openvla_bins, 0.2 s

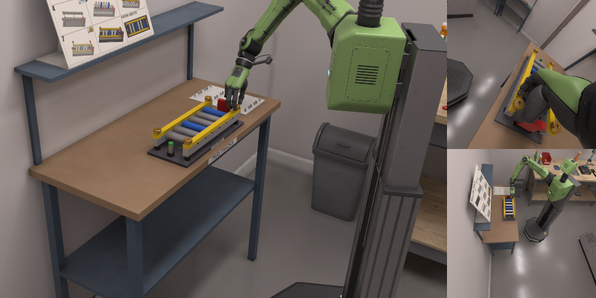R 49 -169 2095, -5 85 52, -52 42 -74, 38, tips 15 21 124, 24 73 125, 6 74 126, -10 40 66. Base. Camera 964, 5 -87 -49

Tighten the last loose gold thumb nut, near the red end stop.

128 130 127 137 96 110 84 128 132 128 128 125 128 128 124 128 128 128 128 128 128 128
